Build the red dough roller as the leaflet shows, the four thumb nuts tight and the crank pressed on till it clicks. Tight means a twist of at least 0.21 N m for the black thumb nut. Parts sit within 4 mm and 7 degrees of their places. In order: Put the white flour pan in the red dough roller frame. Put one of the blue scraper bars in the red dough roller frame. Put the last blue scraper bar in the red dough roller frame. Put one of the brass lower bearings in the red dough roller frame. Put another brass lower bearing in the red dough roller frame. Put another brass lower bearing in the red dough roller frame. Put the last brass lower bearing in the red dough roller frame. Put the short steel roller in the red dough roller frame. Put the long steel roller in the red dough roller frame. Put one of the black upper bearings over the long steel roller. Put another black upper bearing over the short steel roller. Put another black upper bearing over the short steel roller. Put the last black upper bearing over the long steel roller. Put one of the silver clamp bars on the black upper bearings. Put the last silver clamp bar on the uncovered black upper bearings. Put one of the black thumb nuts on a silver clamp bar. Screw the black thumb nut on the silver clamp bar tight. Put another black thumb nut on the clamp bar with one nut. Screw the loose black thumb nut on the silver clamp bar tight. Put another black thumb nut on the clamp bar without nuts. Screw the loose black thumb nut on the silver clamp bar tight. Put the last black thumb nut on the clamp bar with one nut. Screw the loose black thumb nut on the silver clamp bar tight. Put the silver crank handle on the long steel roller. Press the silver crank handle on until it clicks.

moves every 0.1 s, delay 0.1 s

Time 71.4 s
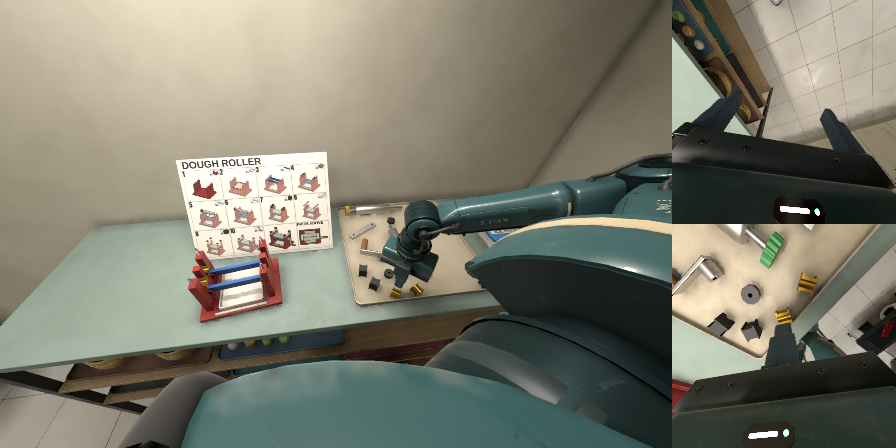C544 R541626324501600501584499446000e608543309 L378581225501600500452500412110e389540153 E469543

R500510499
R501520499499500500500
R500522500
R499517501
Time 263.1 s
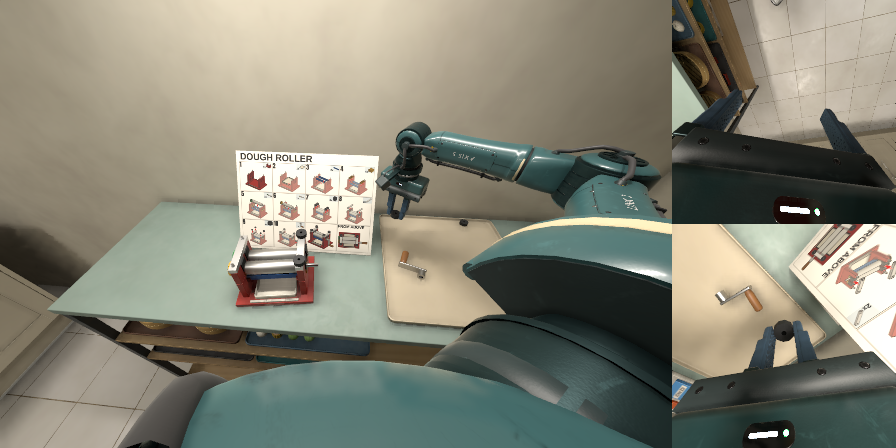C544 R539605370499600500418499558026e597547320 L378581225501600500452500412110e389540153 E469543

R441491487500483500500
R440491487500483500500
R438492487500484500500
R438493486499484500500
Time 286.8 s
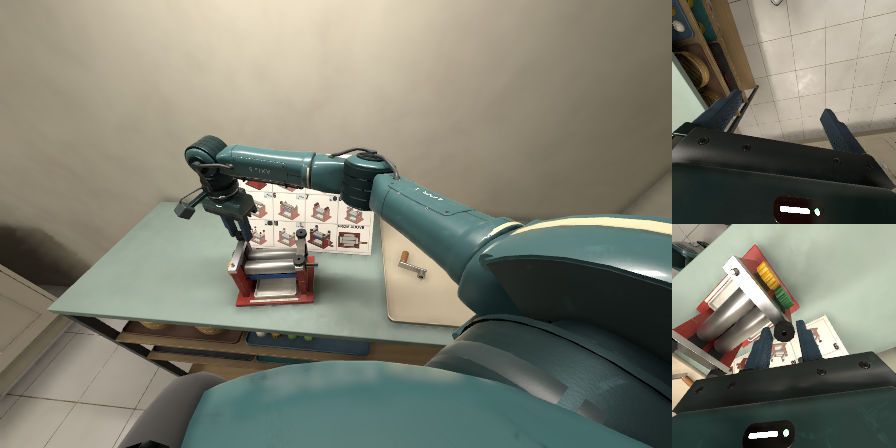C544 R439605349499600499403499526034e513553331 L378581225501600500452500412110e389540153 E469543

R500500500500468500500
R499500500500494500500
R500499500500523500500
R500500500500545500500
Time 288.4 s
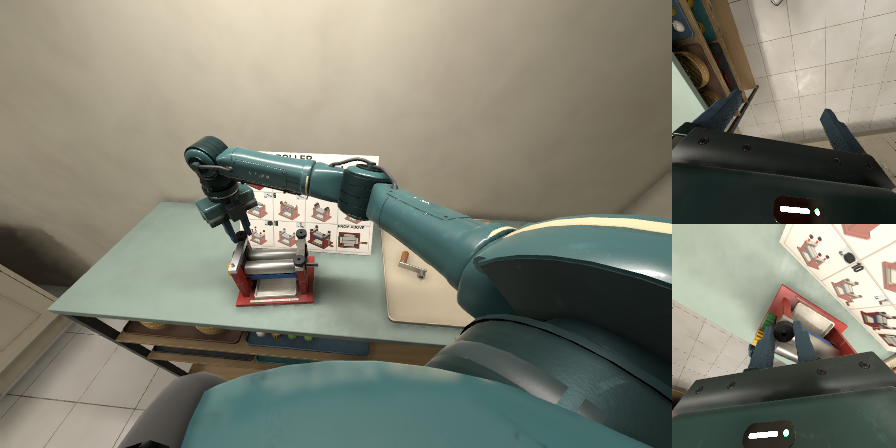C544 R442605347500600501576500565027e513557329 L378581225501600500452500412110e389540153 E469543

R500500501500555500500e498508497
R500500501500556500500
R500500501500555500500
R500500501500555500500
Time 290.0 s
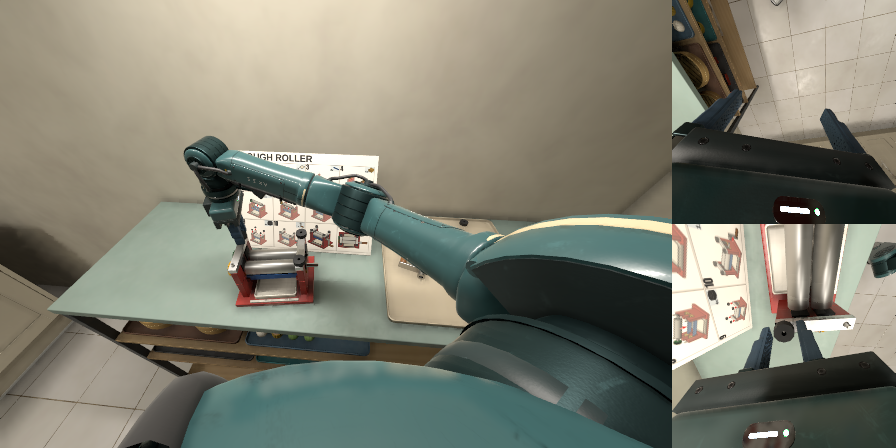C544 R439605345501600499523499403035e511564326 L378581225501600500452500412110e389540153 E469543

R500500500500455500500
R500500500500447500500e502497502
R500500500500445500500
R500499500500445500500
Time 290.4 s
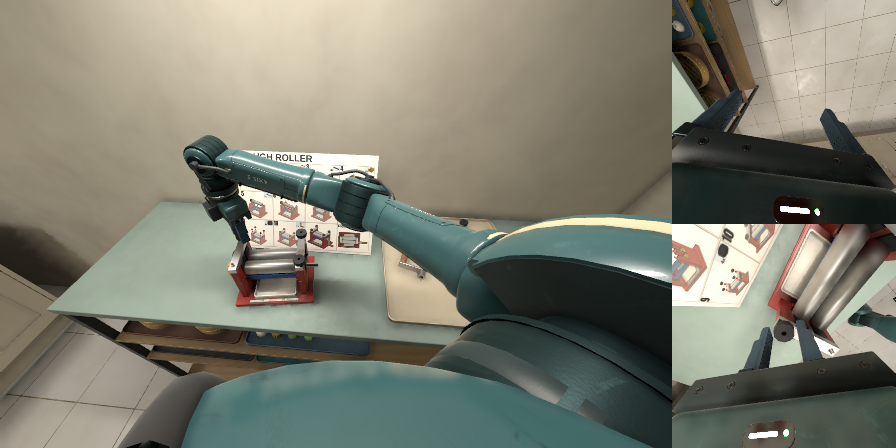C544 R440604345501600500571499429035e511562327 L378581225501600500452500412110e389540153 E469543

R500499500500445501500
R500500500500444501500
R500500500500444500500
R500500500500445500500
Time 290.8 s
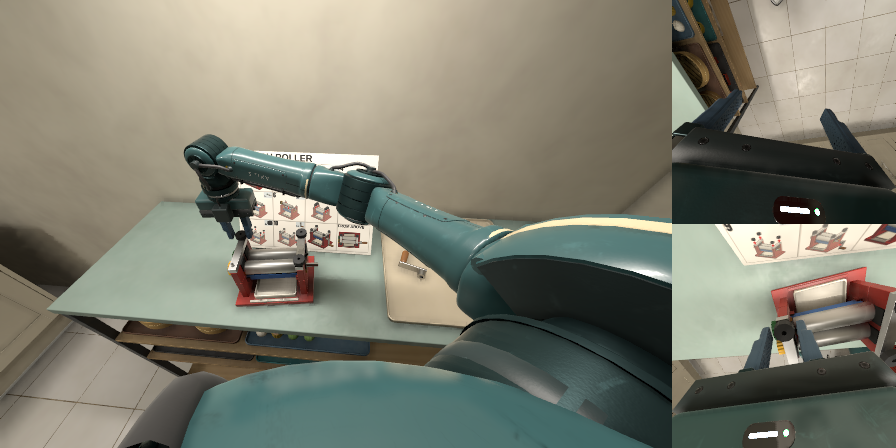C544 R441604346500600501599500516035e512559328 L378580225501600500452500412110e389540153 E469543

R500500500500445500500
R500500500500445500500
R500500500500445500500
R500500500500445501500
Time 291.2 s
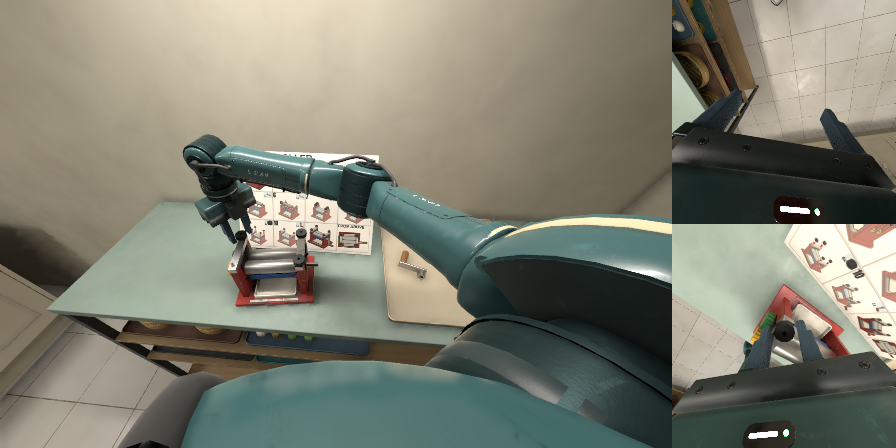C544 R442604347500600501563499578035e512556329 L378580225501600500452500412110e389540153 E469543

R500500501500445501500
R500500500500445500500
R500500500500445500500e500498500
R500500500500445501500
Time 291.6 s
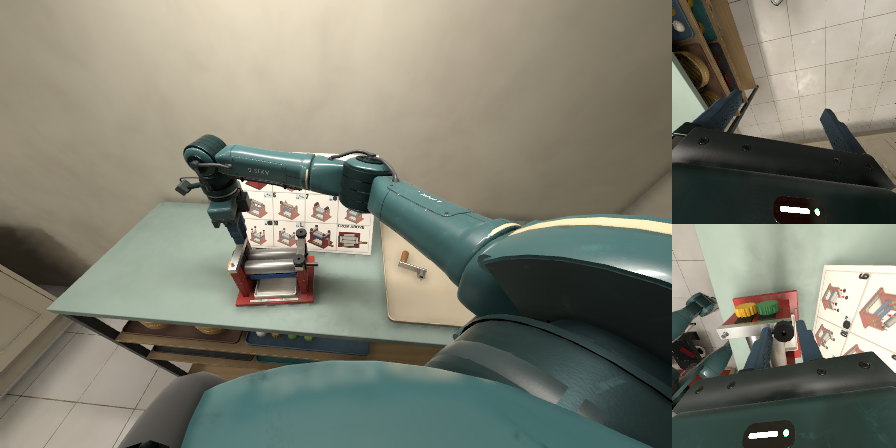C544 R441604349499600500484500599035e513554330 L378580225501600500452500412110e389540153 E469543

R500500500500444500500
R500500500501444500500
R499500500500445501500
R500500500500445500500
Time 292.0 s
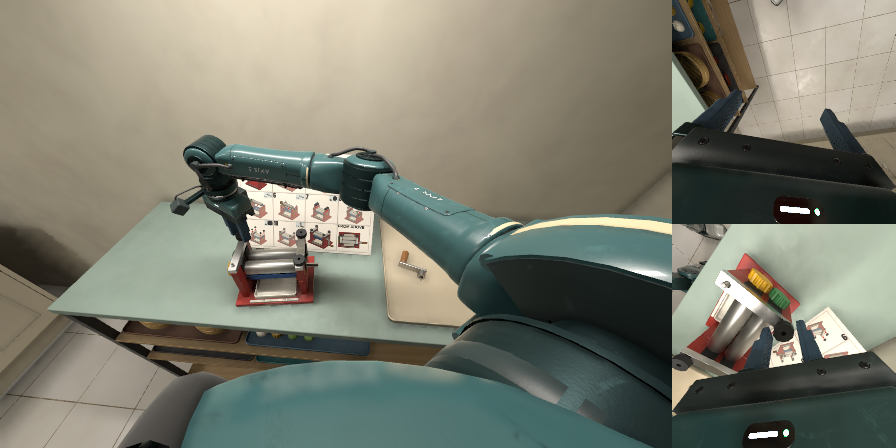C544 R439604349498600499411499545035e513552331 L378581225501600500452500412110e389540153 E469543

R500500500500445500500
R500500500500445500500
R500500500500448500466
R501500500500468500500
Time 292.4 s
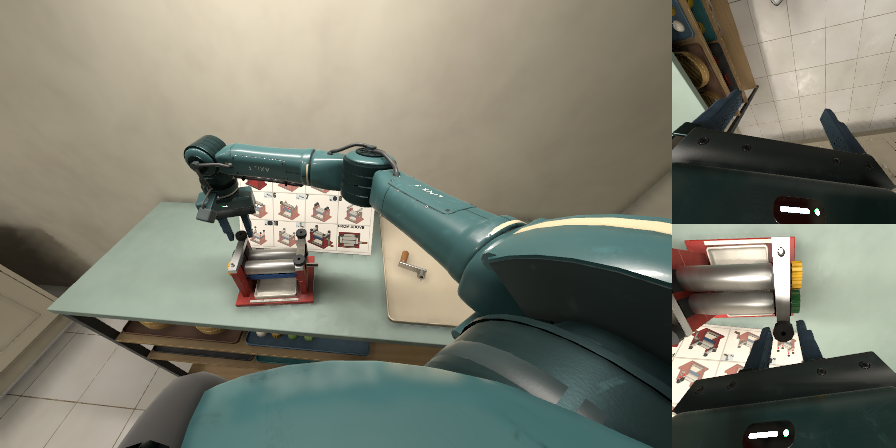C544 R438604348499600498406499465035e513551331 L378581225501600500452500412110e389540153 E469543

R501500500500494500500
R500500500500523500500
R500500500500545500500e500506499
R500500500500554500500
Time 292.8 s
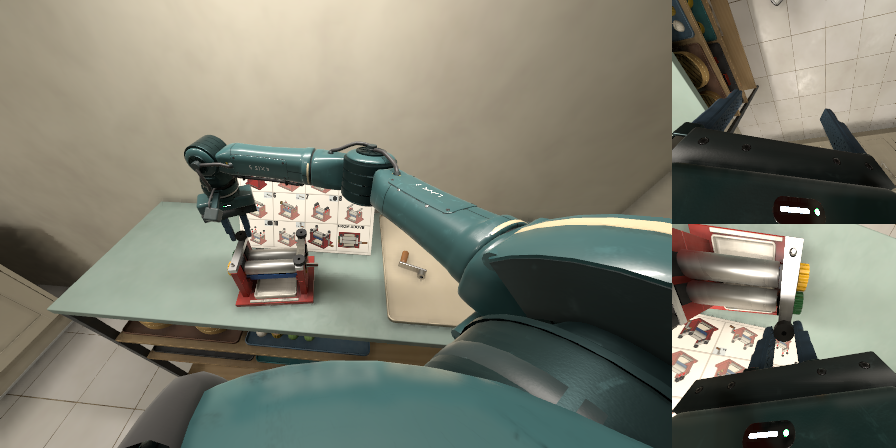C544 R438604348499600498408499462027e514550331 L378581225501600500452500412110e389540153 E469543

R500500500500556500500
R500500499500556500500
R500500499499555500500
R500500499499555500500
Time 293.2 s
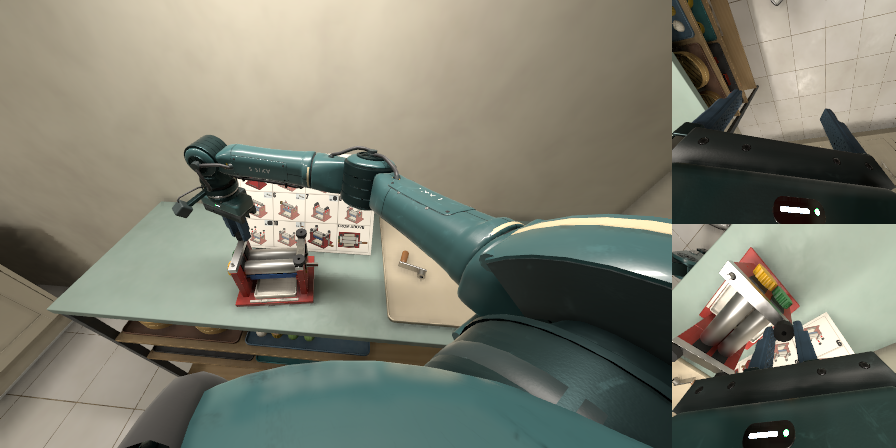C544 R439604349498600500414499552027e514552331 L378581225501600500452500412110e389540153 E469543

R500500499499555500500
R500500499499555500500
R500500500499555499500e498506497
R500500500499555499500
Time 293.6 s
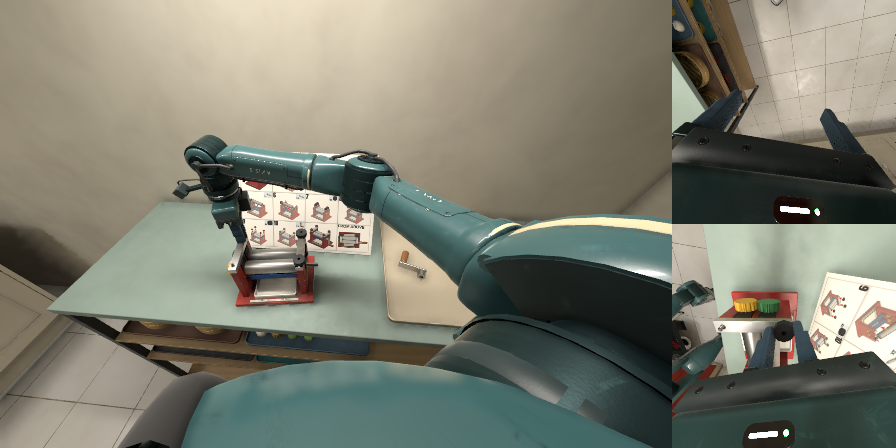C544 R441604349498600501481499598027e514554330 L378581225501600500452500412110e389540153 E469543

R500500500499556500500
R500500500500556500500
R500500500500554500500
R500500500500547500500
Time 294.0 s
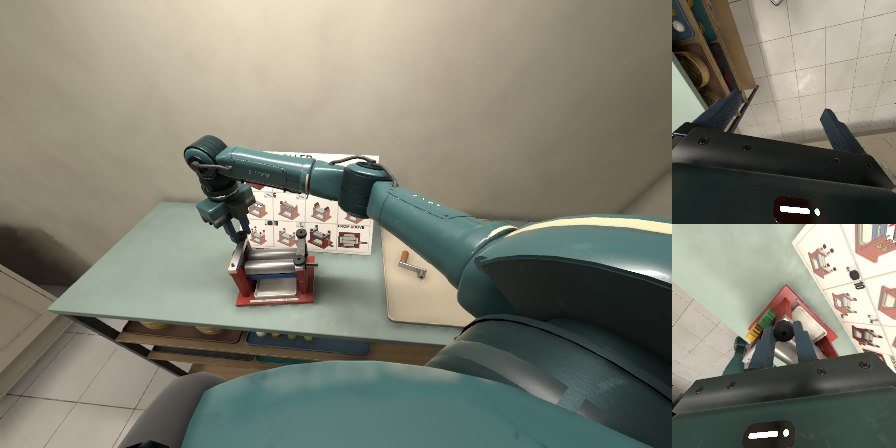C544 R442604347500600501560499580027e513556329 L378581225501600500452500412110e389540153 E469543

R500500500500539500500
R500500500500535500500
R500500500500533500500
R500500500500493500500
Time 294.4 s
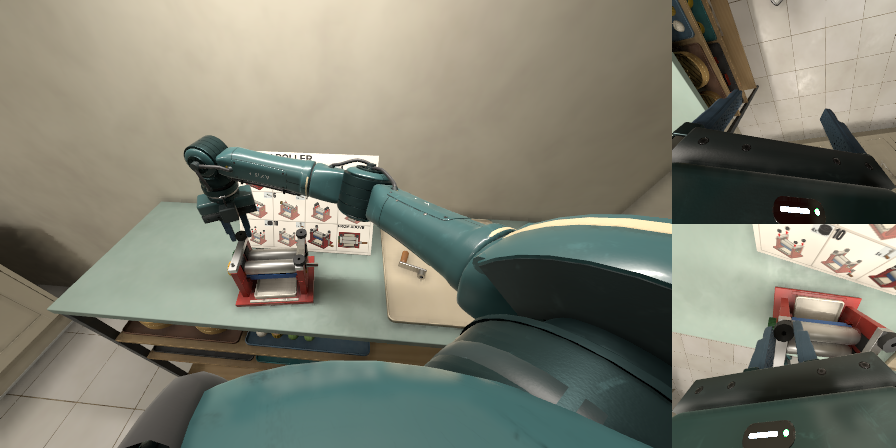C544 R442604346500600501592499540027e513557329 L378581225501600500452500412110e389540153 E469543

hold
hold
hold
hold
R500500500500507500500
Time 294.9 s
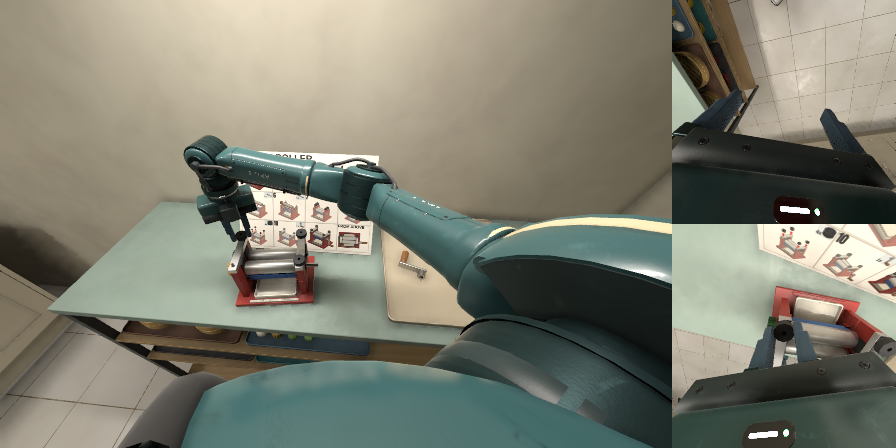C544 R442604346500600501589499545026e513557329 L378581225501600500452500412110e389540153 E469543

R500500500500516500500
R500500500500521500500
R499500500500520500500
R499500500500513500500
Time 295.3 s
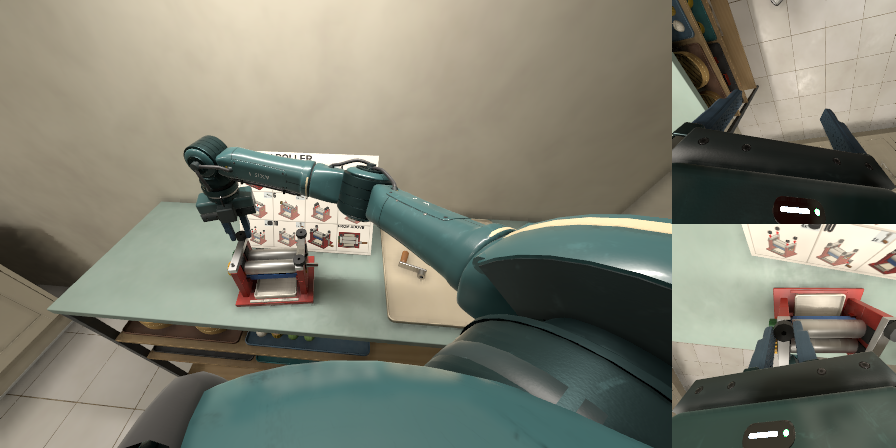C544 R442604346500600501596499529027e513557329 L378581225501600500452500412110e389540153 E469543

hold
hold
R500500500500501500514
R500500500500501500511
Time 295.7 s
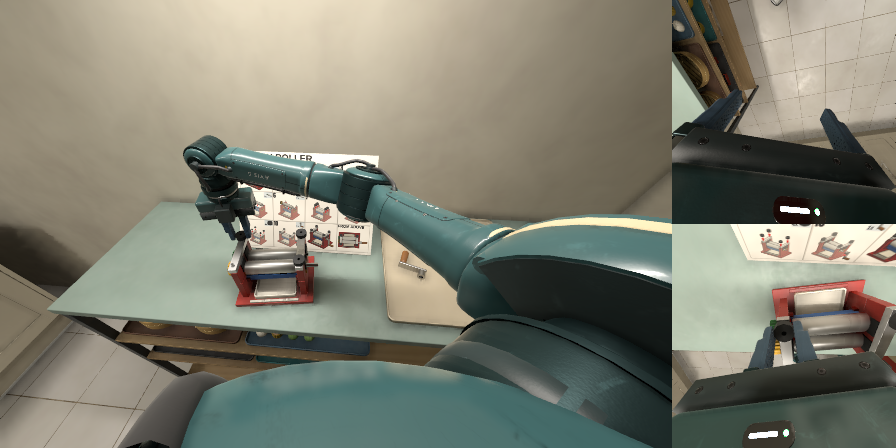C544 R442604346501600501598499519027e512558329 L378581225501600500452500412110e389540153 E469543

hold
hold
R500498500
R502487500500499500500
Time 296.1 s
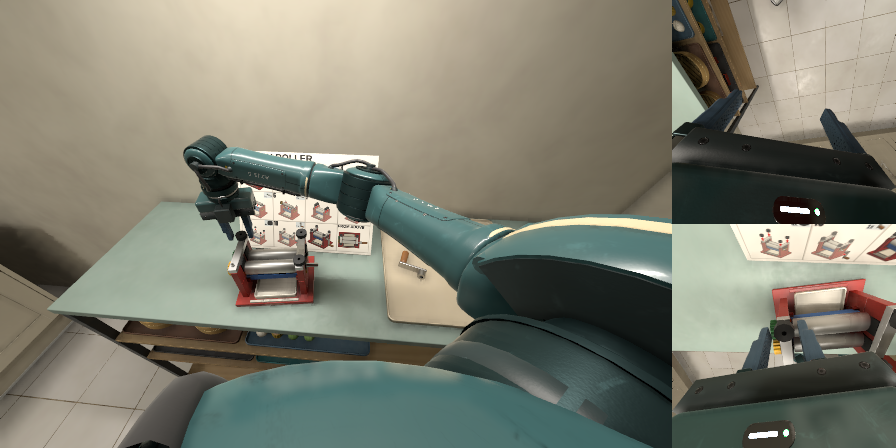C544 R442604346501600501598499518038e512558329 L378581225501600500452500412110e389540153 E469543

R508476501500496500496
R528478507499488500500
R548486512498479499500
R558494514498474499500e555494518
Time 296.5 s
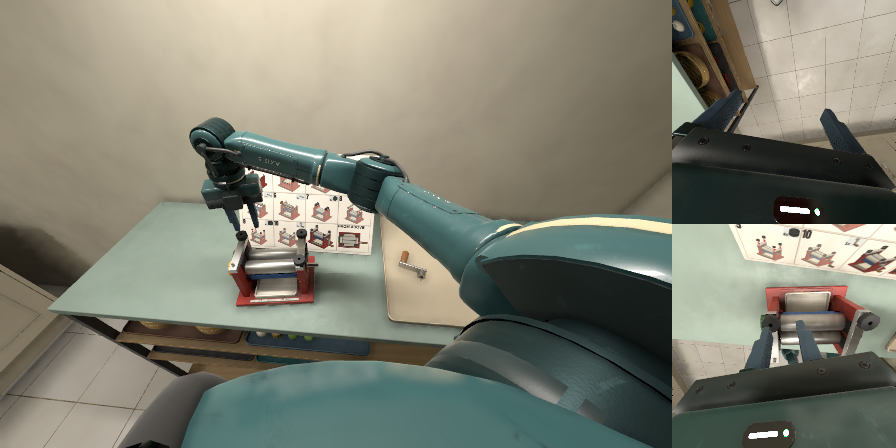C544 R450596348500600501595499530034e518555332 L378581225501600500452500412110e389540153 E469543

R561500512498473499500e558495514
R562503512497473498500e557501507
R562504513497473498500
R561505515498472498500
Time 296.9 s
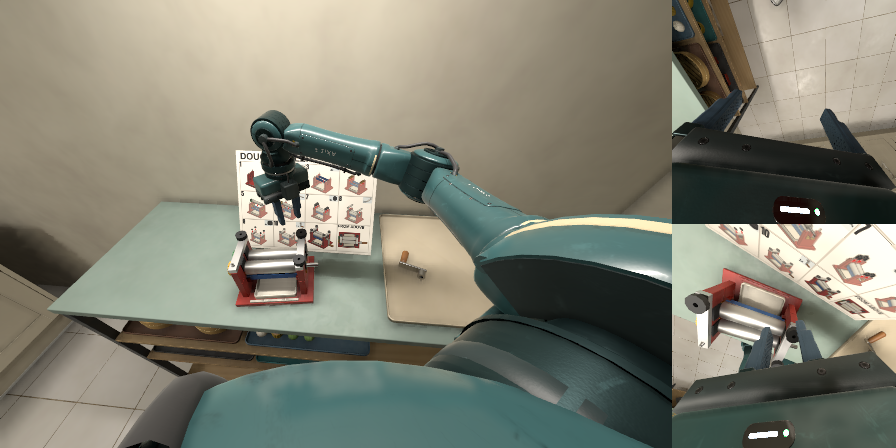C544 R473596354502600499579499561034e542554338 L378581225501600500452500412110e389540153 E469543

R559506516498473498500
R560505517498473498500
R561504517499473498500
R562504516500473497500
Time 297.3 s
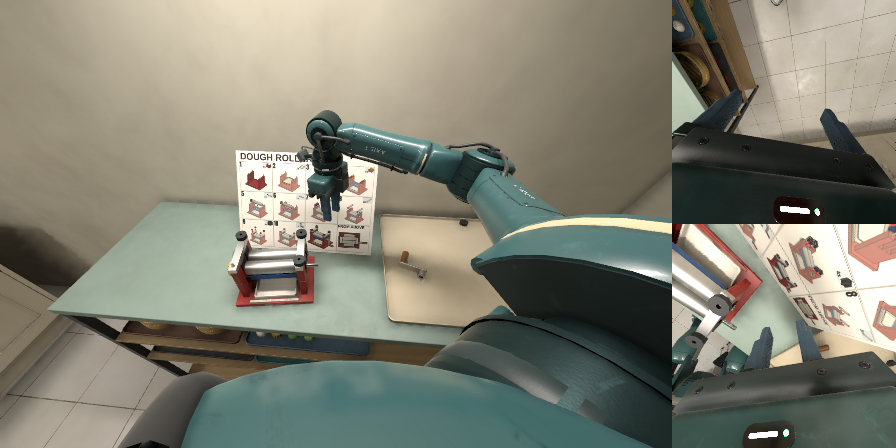C544 R499598361505600498548500588034e564553336 L378581225501600500452500412110e389540153 E469543

R562504514500473497500
R561505514499472497500
R560505515499472498500
R561505515500473498500
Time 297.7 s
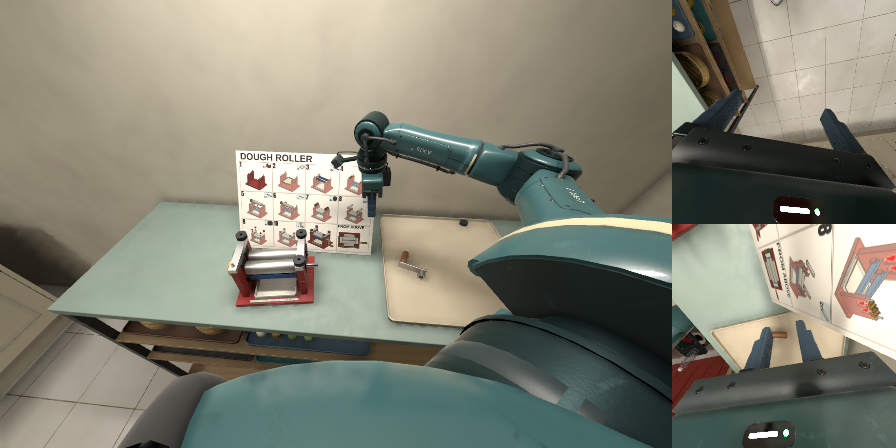C544 R526600369509600500508499600034e583550329 L378581225501600500452500412110e389540153 E469543

R562504515501473498500
R561503514501473497500
R559502514501473497500
R560503516501472498500
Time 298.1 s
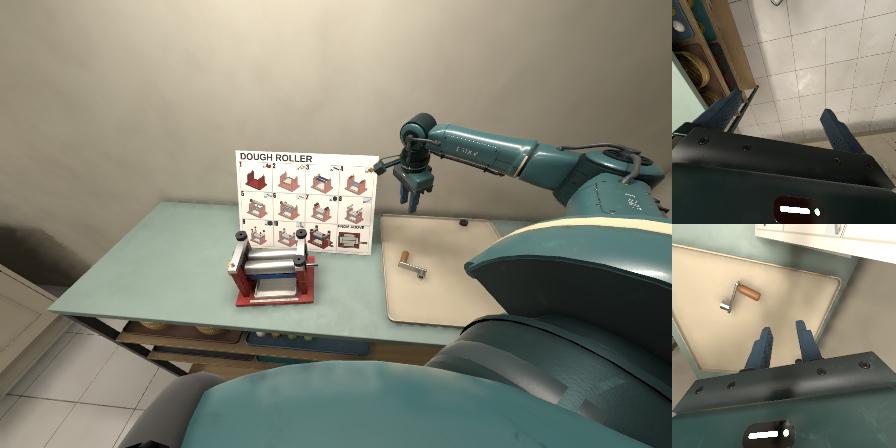C544 R555602376511599506463499593034e599546319 L378581225501600500452500412110e389540153 E469543

R561503517501473498500
R560503517501473498500
R559504516501473498500
R557509516502473498500
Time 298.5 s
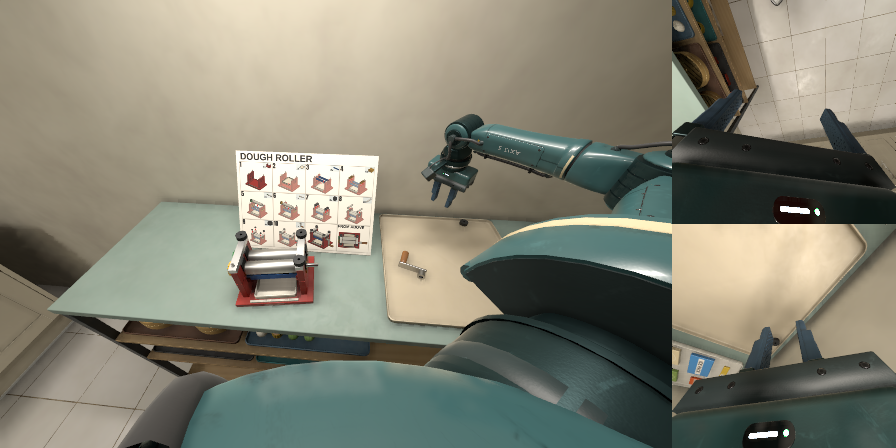C544 R581603384510599512429499570034e608542309 L378581225501600500452500412110e389540153 E469543

R556515518502474499500
R552524518502476499500
R546533517502479499500
R533539514501485499500
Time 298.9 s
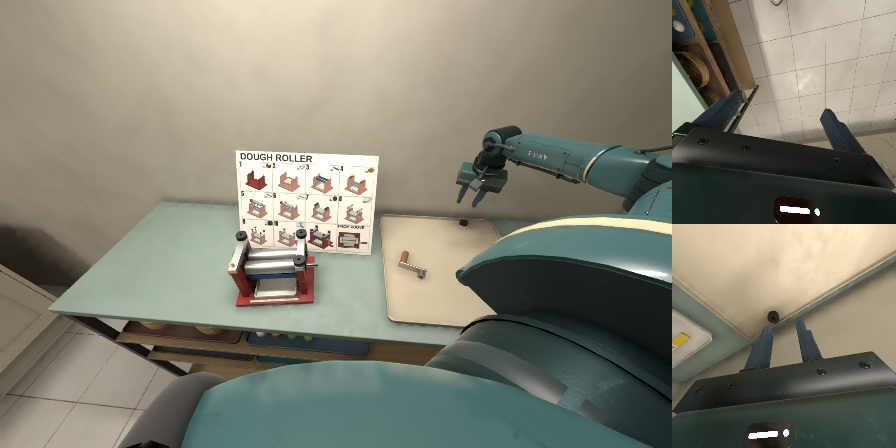C544 R604611391506598518408499539034e610540306 L378581225501600500452500412110e389540153 E469543

R521541511501491499500
R509533508501495499500
R502523505
R499512503
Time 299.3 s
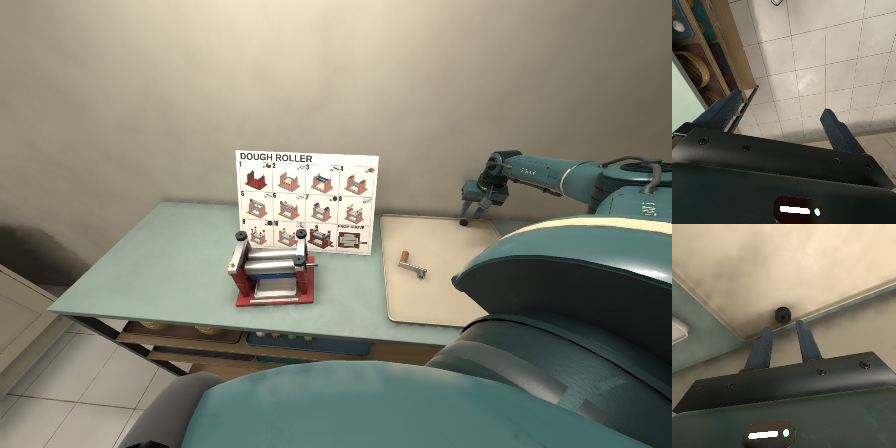C544 R613625395505598519404499528034e605547312 L378581225501600500452500412110e389540153 E469543

hold
hold
hold
R500506499500499500505
R501513499
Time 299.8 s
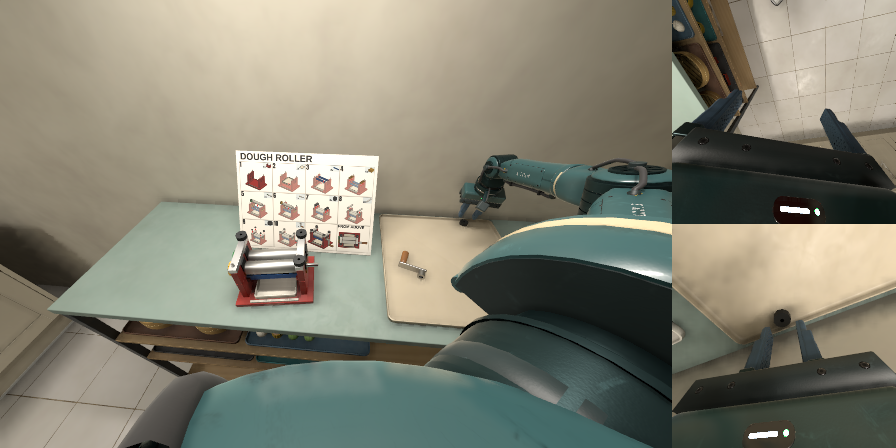C544 R612628396505598519404499528034e604548313 L378581225501600500452500412110e389540153 E469543

R501517501500499500497
R501517503
R501515503
R501511503
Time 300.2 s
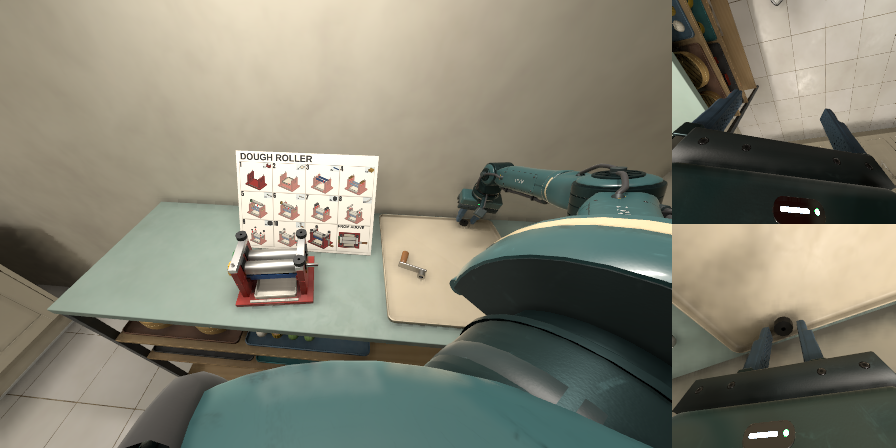C544 R613635396505598519403499526036e602552315 L378581225501600500452500412110e389540153 E469543

R500506501
R500502500
hold
R500500500500500500465
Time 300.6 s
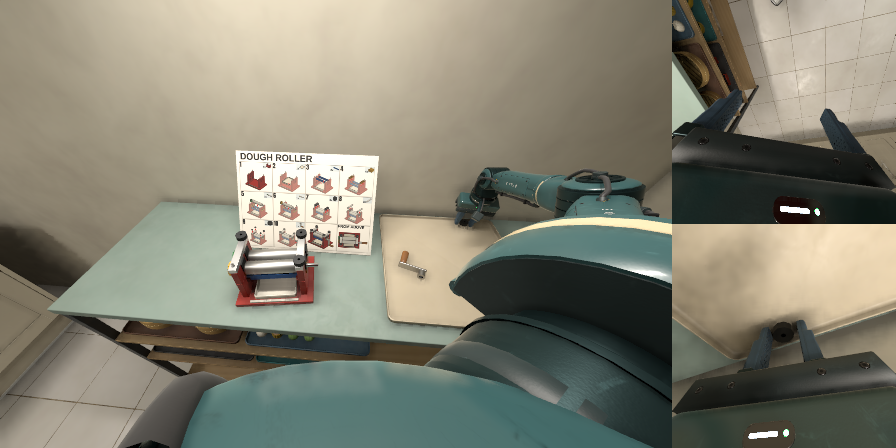C544 R613638397505598520403499526036e600554316 L378581225501600500452500412110e389540153 E469543

hold
hold
hold
hold
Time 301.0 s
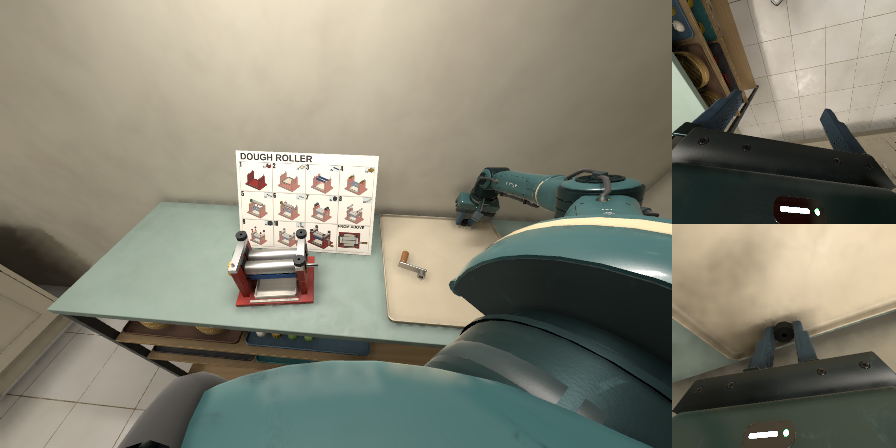C544 R613638397505598520403499526027e600554316 L378581225501600500452500412110e389540153 E469543

hold
R500487500
R498473500
R491459497500499500500
R482452493499497500500
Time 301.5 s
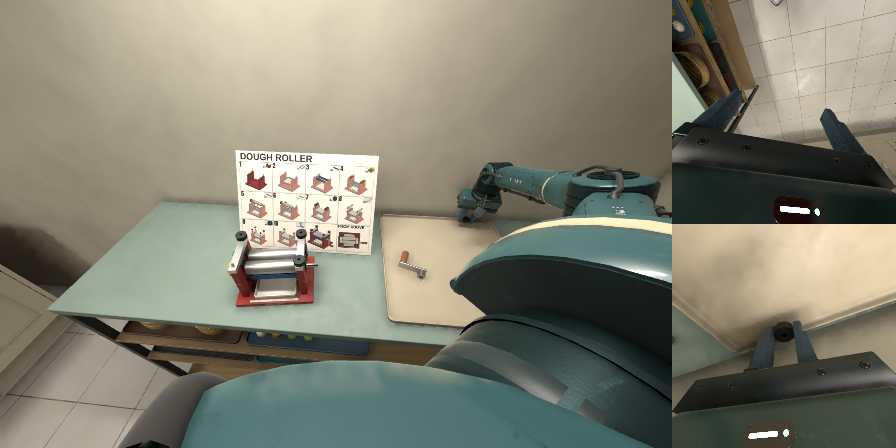C544 R613634397505598520403500526026e602551314 L378581225501600500452500412110e389540153 E469543

R469458488499494501500
R456469483500492501500
R448479480500490500500
R444485477499490500500
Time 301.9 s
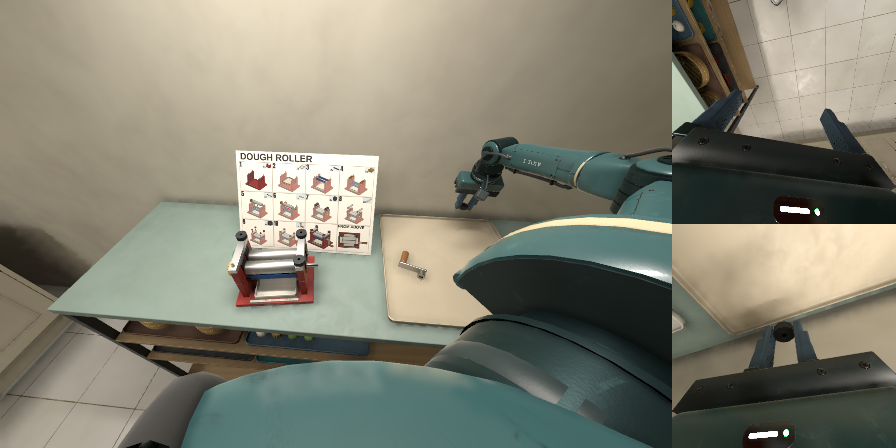C544 R600615392503598520402499518026e609542307 L378581225501600500452500412110e389540153 E469543

R442490476499490501500
R443493477500489501500
R442495477500489501500
R443496477499489500500
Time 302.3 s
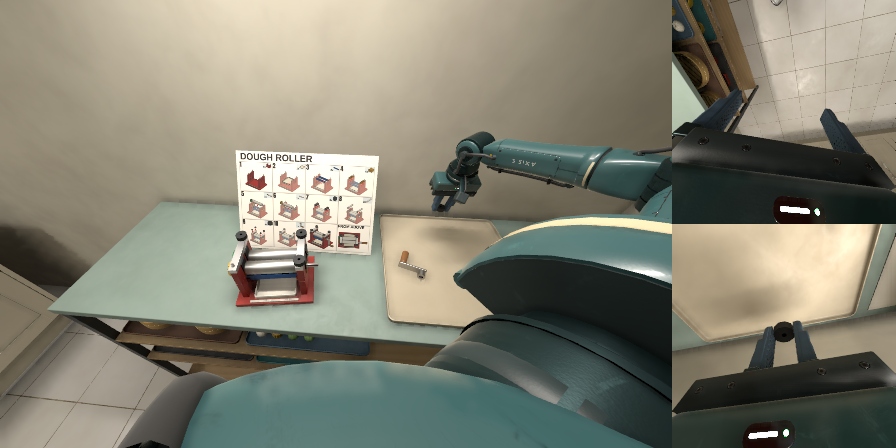C544 R575609382500598520400500503026e611539304 L378581225501600500452500412110e389540153 E469543

R444495477499489500500
R445493479500490501500
R446493479500490500500
R445493478500489500500e484509520
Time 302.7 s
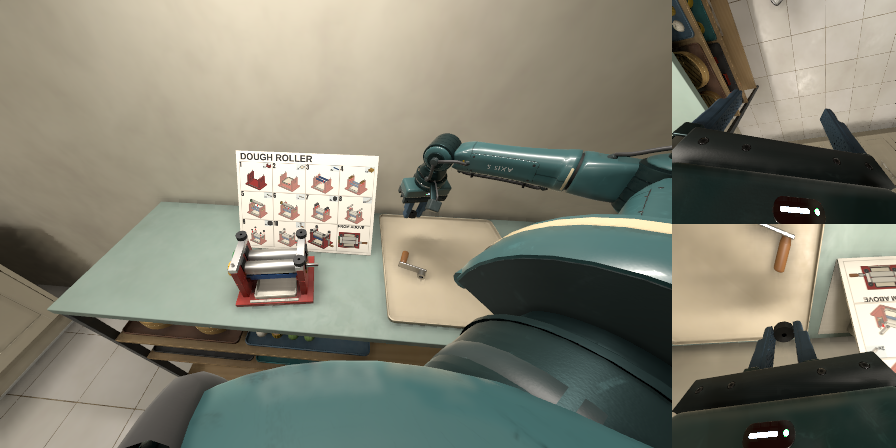C544 R553607373497598520401500488026e608542309 L378581225501600500452500412110e389540153 E469543

R444493477500489500500
R442493477500490500500
R442494477499490500500
R442493479499490501500
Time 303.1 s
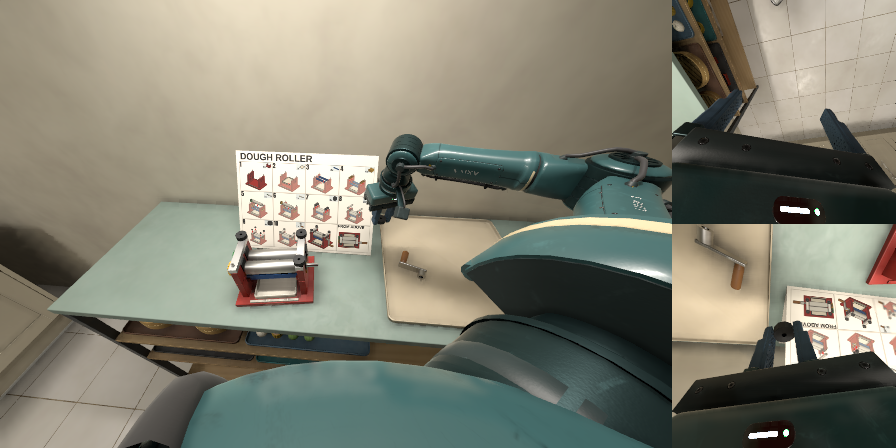C544 R525604361494598519404500471026e599547319 L378581225501600500452500412110e389540153 E469543

R443493479500490501500
R443493477500489500500e455508525
R443493476500489500500e451504523
R444494476500489501500e450507518
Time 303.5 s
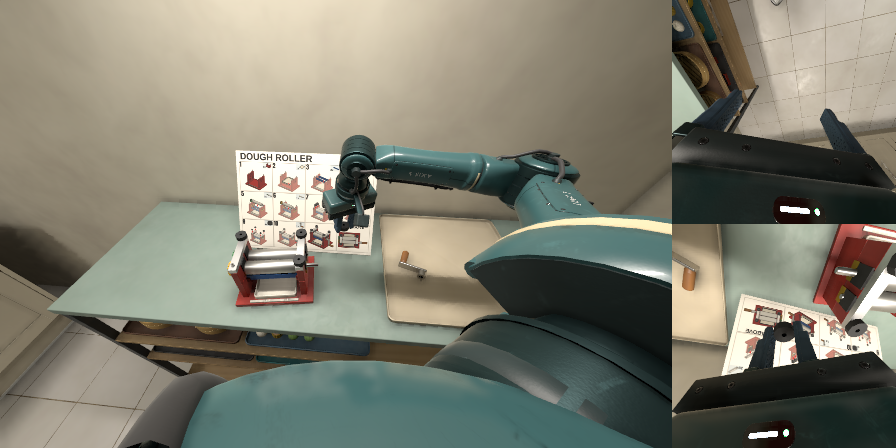C544 R500601351491598518410500456026e581552330 L378581225501600500452500412110e389540153 E469543

R444494476500490501500e448506515
R445493477500490500500
R445492477500489500500
R445493477500489501500
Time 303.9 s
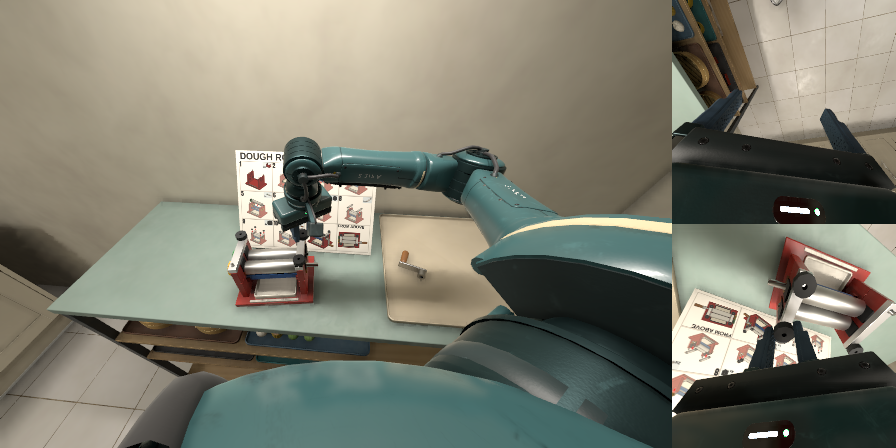C544 R475597341488598516418499443026e558554337 L378580225501600500452500412110e389540153 E469543

R444494478500490501500
R444496477500490500500
R450503478500490500500
R458510482500492501500
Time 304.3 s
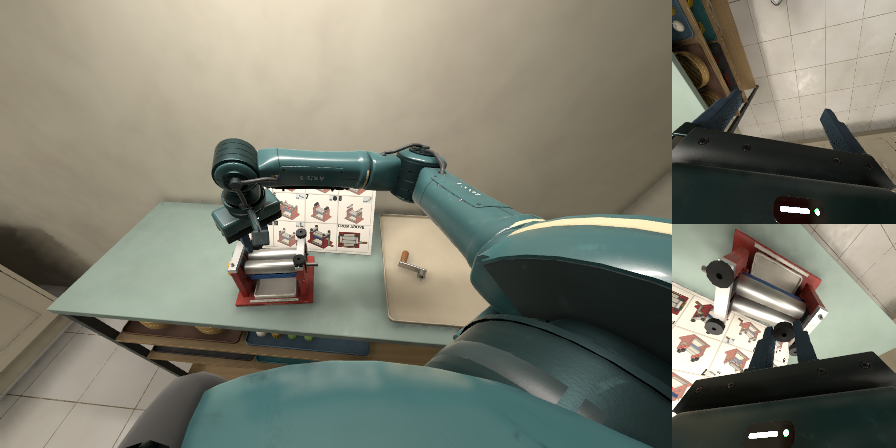C544 R454595332486598514427499432026e533553337 L378580225500600500452500412110e389540153 E469543

R475514490
R491515497500498501500
R499510500500499501500
hold
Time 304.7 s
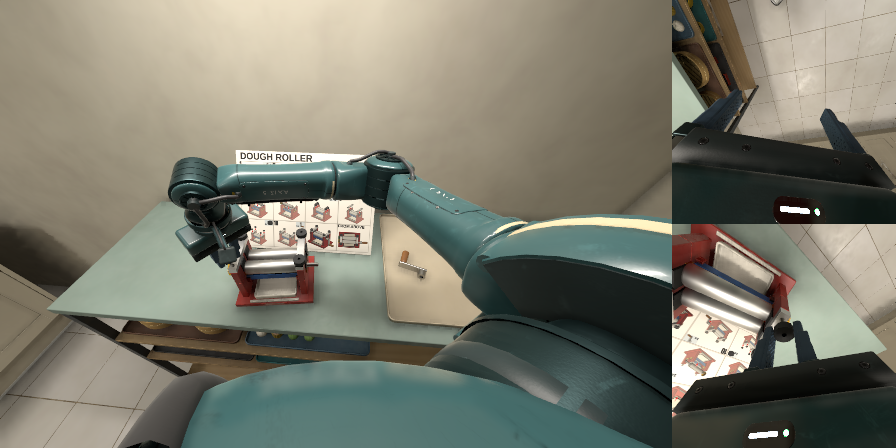C544 R439600325484598513434499425026e522555334 L378581225501600500452500412110e389540153 E469543

hold
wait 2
R500500501
R500501501501501500500
R500501501
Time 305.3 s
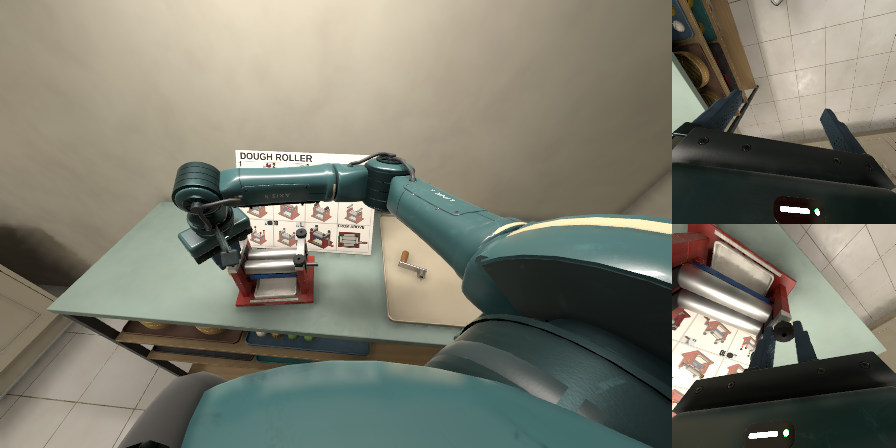C544 R439601325484598513434499425026e523556334 L378580225501600500452500412110e389540153 E469543

hold
hold
R500500501
hold
R500500502501499501500
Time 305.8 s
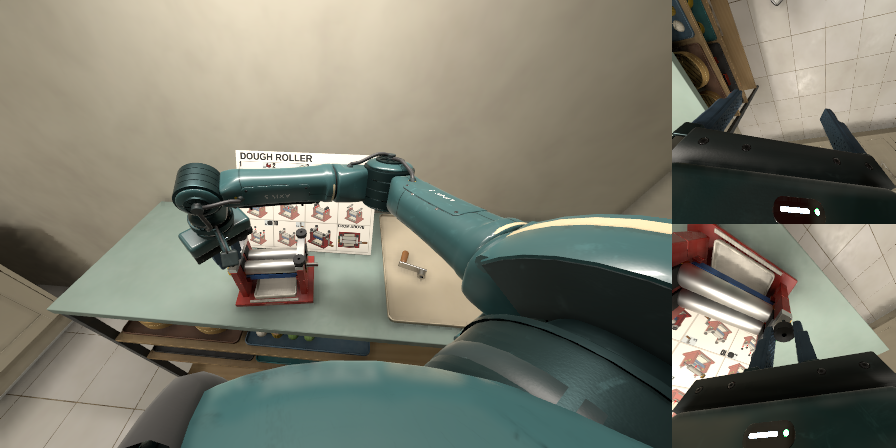C544 R439601325484598514433500425026e523556334 L378581225501600500452500412110e389540153 E469543

hold
R500501501
hold
R500500500
